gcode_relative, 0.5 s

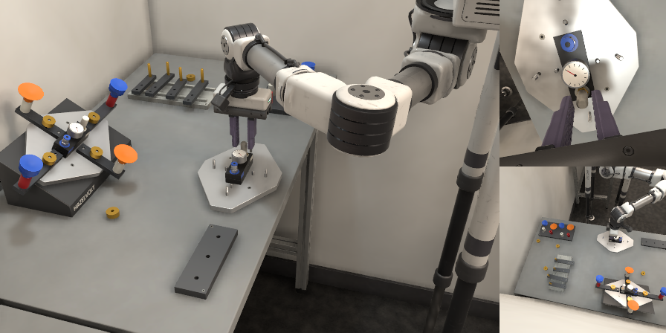R 613 93 932, 0 0 -100, 100 0 0, 23. Base. Camera 289 1085 1573, 25 -79 -56, -96 -29 -1

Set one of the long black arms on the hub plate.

G91 G1 X61.8 Y-72.0 Z17.4 A-0.1 B0.0 C0.0 S36.4
